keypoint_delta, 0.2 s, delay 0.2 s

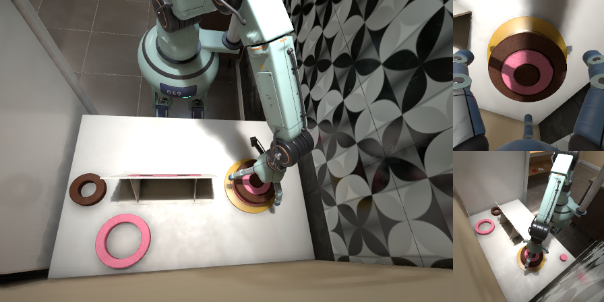R 229 706 220, 0 100 0, 100 0 5, 142, tips 0 -95 138, 82 48 139, -82 47 139. Base. Camera 792, 15 91 40, 99 -17 0

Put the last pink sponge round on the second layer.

R516473526499500501499500501t500505503i495496504m505497504
